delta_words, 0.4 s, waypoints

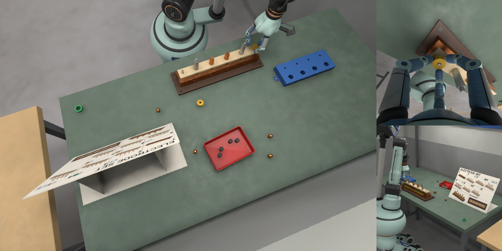R 273 664 571, -10 99 -3, -84 -10 -53, 32, tips 0 -23 147, 21 12 147, -21 12 147. Base. Camera 760, -2 95 30, 100 2 0

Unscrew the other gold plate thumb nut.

R down 5 ccw 7 close 20t500505500i494497499m504499499 B500500500
